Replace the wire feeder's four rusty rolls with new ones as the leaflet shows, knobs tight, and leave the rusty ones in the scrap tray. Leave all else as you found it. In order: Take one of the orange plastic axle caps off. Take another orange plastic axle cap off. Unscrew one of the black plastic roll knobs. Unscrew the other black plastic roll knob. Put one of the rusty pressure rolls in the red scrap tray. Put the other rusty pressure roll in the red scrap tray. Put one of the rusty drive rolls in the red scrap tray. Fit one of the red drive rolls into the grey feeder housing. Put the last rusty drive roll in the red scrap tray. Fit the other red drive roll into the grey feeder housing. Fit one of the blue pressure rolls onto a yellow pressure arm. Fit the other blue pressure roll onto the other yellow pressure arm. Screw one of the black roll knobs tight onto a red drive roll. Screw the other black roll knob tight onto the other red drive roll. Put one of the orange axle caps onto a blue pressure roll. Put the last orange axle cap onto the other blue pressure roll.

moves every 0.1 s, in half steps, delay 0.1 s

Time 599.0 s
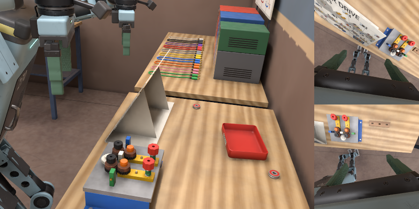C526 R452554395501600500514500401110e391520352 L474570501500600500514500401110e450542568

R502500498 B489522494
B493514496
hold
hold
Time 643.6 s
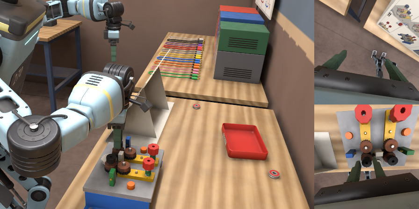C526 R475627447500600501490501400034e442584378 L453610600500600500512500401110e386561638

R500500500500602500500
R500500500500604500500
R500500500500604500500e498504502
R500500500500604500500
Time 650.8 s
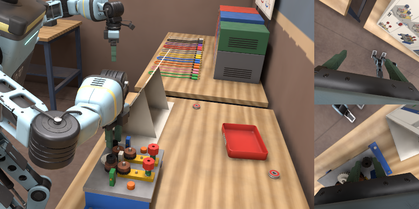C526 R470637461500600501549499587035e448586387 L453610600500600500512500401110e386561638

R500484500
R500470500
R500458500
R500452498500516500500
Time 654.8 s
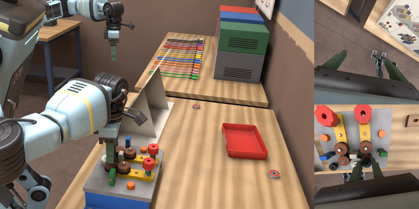C526 R472628429501600500510500400027e430579365 L453610600500600500512500401110e386561638

R500500500500396500500
R500500500500398500500
R500500500500396500500
R500500500500396500500
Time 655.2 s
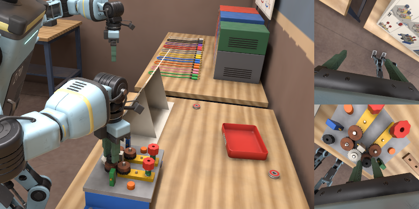C526 R472628429501600501577500436027e430578365 L453610600500600500512500401110e386561638

R500500500498396500500
R500498500498396500500e502492498
R500498500500396500500
R500498500500396500500
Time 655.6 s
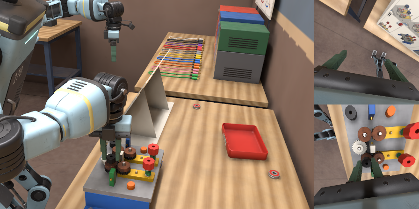C526 R472628430501600501600499509027e430577365 L453610600500600500512500401110e386561638

R500498500498398500500
R500498500498396500500
R500498500500396500500
R500498500500398500500e502490500
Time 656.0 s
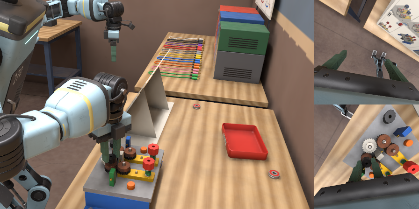C526 R472628429501600501564499577027e430576365 L453610600500600500512500401110e386561638

R500498500498396500500
R500498500498396500500
R500498500498396500500
R500498500498396500500
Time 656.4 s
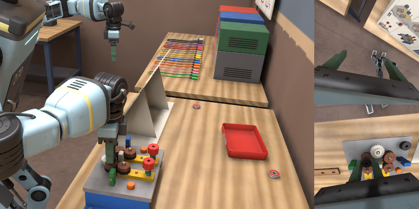C526 R472628429501600501492499600027e430575365 L453610600500600500512500401110e386561638

R500498500498398500500
R500498500498412500500
R500498500500452498500e500492500
hold
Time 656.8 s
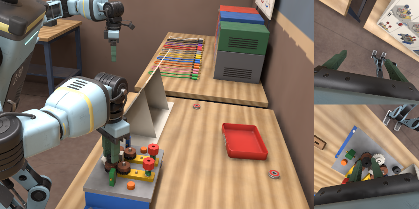C526 R472628429500600501427500569027e430575365 L453610600500600500512500401110e386561638

hold
hold
hold
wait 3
R500496500498500500510
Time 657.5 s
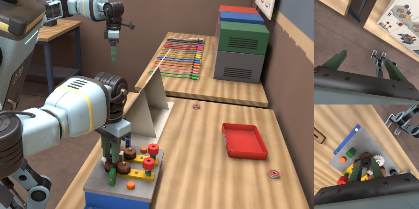C526 R472628429501600501423500564027e430574365 L453610600500600500512500401110e386561638

R500496500498500500507
hold
hold
R500502500500516498500
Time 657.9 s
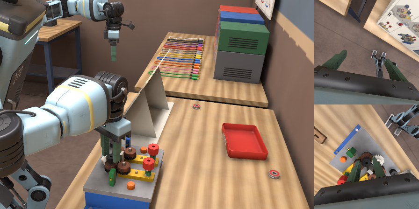C526 R472627429500600500423500564034e430574365 L453610600500600500512500401110e386561638

R500502500500556498500
R500500500502588500500
R500500502502600500500
R500500500500604500500
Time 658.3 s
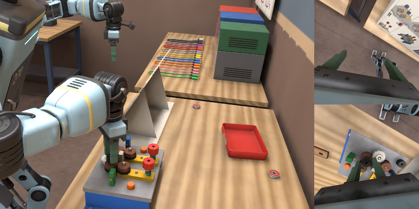C526 R472627429501600501460500592034e430575365 L453610600500600500512500401110e386561638

R500500500500604500500e502498502
R500500500500604500500
R500500500500604500500
R500500500502604500500
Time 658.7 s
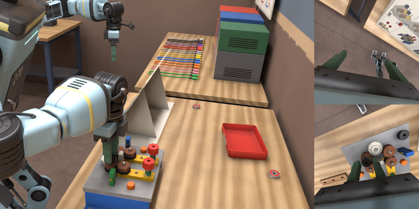C526 R472627429501600500537499593034e430575365 L453610600500600500512500401110e386561638

R500500500502604500500
R500500500500604500500e500498498
R500500500500604500500
R500500500500604500500
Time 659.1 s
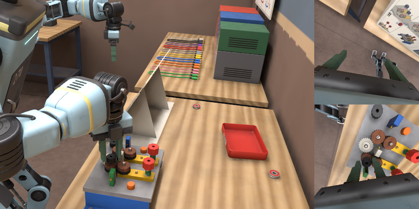C526 R472627429501600501592499539034e430576365 L453610600500600500512500401110e386561638

R498500500500604500500
R500500502500604500500
R500500502502604500500
R500500500502602500500e500498500
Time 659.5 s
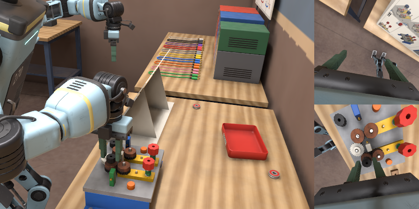C526 R472627430501600500593499463034e430577365 L453610600500600500512500401110e386561638

R500500498500602500500
R500500500500604500500
R500500500500604500500
R500500500500604500500
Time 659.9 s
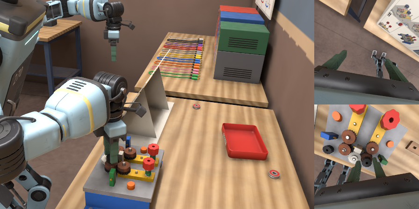C526 R472627430501600500540500408034e430578365 L453610600500600500512500401110e386561638

R500500500502604500500e500498502
R500500500502602500500
R500500500500604500500
R500500500500604500500
